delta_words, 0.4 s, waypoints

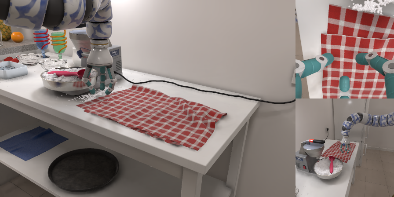R -156 329 927, 0 100 0, 86 0 50, 41, tips 0 -29 147, 25 14 147, -25 14 146. Camera 406, 1 36 93, 100 -3 0

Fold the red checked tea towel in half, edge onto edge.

R left 65 down 13 near 44 ccw 26 open 1t500500500i500500500m500500500
